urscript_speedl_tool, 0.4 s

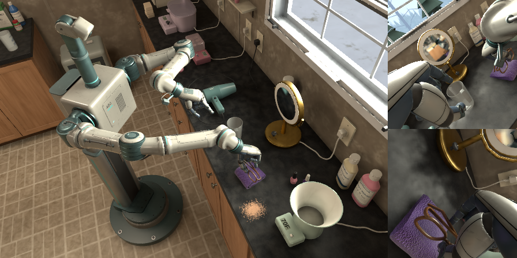R 129 1068 700, 14 89 -43, 87 10 48, 17, tips 15 19 122, 15 70 122, 7 32 70, -8 29 64, -17 31 56. L -70 920 895, 22 97 -13, -98 22 -2, 18, tips 20 -34 122, 21 -98 121, 6 -36 87, -8 -31 78, -19 -32 71. Camera 1135, -8 75 66, 99 11 0

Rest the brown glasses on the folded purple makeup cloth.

speedl(in_tool([0.023, 0.033, 0.020, 0.07, -0.01, -0.07]), a=5) # right
rq_move(251) # right
set_thumb([0.000, 0.000, 0.000]) # right
set_index([0.000, 0.000, 0.000]) # right
set_middle([0.000, 0.000, 0.000]) # right
set_ring([0.000, 0.000, 0.000]) # right
set_little([0.000, 0.000, 0.000]) # right
speedl(in_tool([0.000, 0.000, 0.000, 0.00, 0.00, 0.00]), a=5) # left
rq_move(207) # left
set_thumb([0.000, 0.000, 0.000]) # left
set_index([0.000, 0.000, 0.000]) # left
set_middle([0.000, 0.000, 0.000]) # left
set_ring([0.000, 0.000, 0.000]) # left
set_little([0.000, 0.000, 0.000]) # left
